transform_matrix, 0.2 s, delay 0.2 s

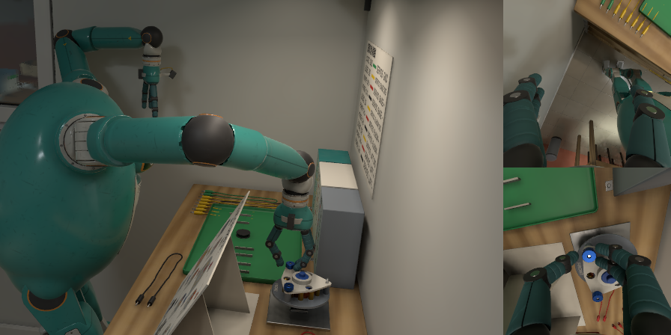R 448 -376 99, 0 -1 -100, 84 -55 1, 24, tips 0 -21 146, 12 20 146, -12 20 147. L 253 375 298, 0 0 -100, 0 -100 0, 126, tips 0 75 145, 12 -74 147, -12 -74 147. Base. Camera -51 -1385 691, 34 89 -31, 94 -34 7
right matrix: 0.547 0.837 0.004 0.448 0.837 -0.547 -0.006 -0.376 -0.002 0.007 -1.000 0.099; gripper: 0.024; thumb: 0.000 -0.021 0.146; index: 0.012 0.020 0.146; middle: -0.012 0.020 0.147
left matrix: 1.000 0.000 0.002 0.253 0.000 -1.000 0.003 0.375 0.002 -0.003 -1.000 0.298; gripper: 0.126; thumb: 0.000 0.075 0.145; index: 0.012 -0.074 0.147; middle: -0.012 -0.074 0.147
base: 0.000 0.000 0.000

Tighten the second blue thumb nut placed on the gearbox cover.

right matrix: -0.249 0.968 0.007 0.449 0.968 0.249 -0.003 -0.378 -0.004 0.006 -1.000 0.099
left matrix: 1.000 0.000 0.002 0.253 0.000 -1.000 0.003 0.376 0.002 -0.003 -1.000 0.298
